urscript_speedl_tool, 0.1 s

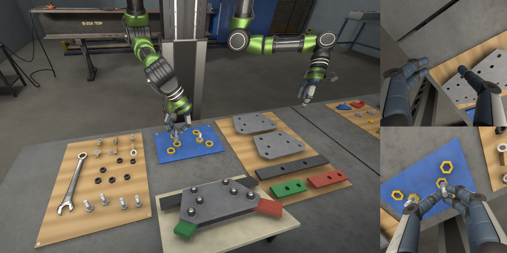R -34 457 531, -8 100 -3, -99 -7 12, 0, tips 0 -9 145, 12 12 147, -12 5 145. L 532 406 713, 0 100 0, -32 0 -95, 55, tips 0 37 146, 12 -36 146, -12 -36 146. Base. Camera 537, 2 63 77, 100 -4 0

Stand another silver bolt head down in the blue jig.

speedl(in_tool([0.000, 0.000, 0.000, 0.00, 0.00, 0.00]), a=5) # right
rq_move(255) # right
set_thumb([0.000, 0.000, 0.000]) # right
set_index([0.000, 0.000, 0.000]) # right
set_middle([0.000, 0.000, 0.000]) # right
speedl(in_tool([0.000, 0.000, 0.000, 0.00, 0.00, 0.00]), a=5) # left
rq_move(144) # left
set_thumb([0.000, 0.000, 0.000]) # left
set_index([0.000, 0.000, 0.000]) # left
set_middle([0.000, 0.000, 0.000]) # left
set_base([0.000, 0.000, 0.00])
